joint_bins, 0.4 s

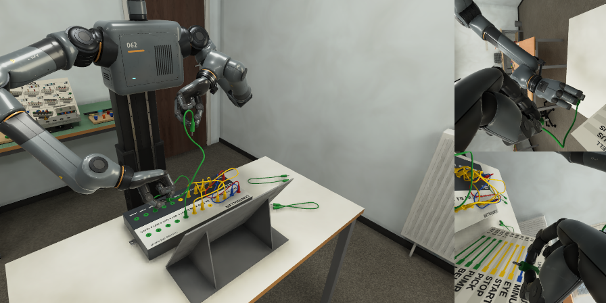R joints 42 75 -84 97 -6 32 20, 516 -170 267, 49 35 -80, -25 93 25, 0, tips 18 34 108, 25 56 109, 6 45 65, -13 42 58. L joints 27 31 -25 119 -114 67 100, 461 -48 464, 67 -32 -68, 43 90 0, 1, tips 18 -36 124, 24 -50 124, 6 -57 125, -13 -42 58. Torso joints 898. Base. Camera 1104 -448 763, -68 57 -46, 63 77 2

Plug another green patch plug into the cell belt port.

115 104 134 131 106 90 91 0 128 128 128 128 128 128 128 128 128 128 128 128 140 127 133 131 131 138 139 0 128 128 128 128 128 128 128 128 128 128 128 128 128 128 128 128
